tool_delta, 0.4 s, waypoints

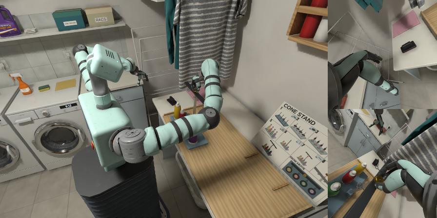R 157 545 891, -1 100 0, -40 0 92, 16, tips 13 26 104, 21 55 105, 2 54 104. L -194 634 1182, 0 100 -1, -63 -1 -77, 81, tips 13 10 103, 18 -89 104, 3 -90 105. Base. Camera 861, -3 60 80, 100 6 0

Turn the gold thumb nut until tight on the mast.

R497499500500500549484t504527488i497485495m503487494 L500500500t500500500 B500500500
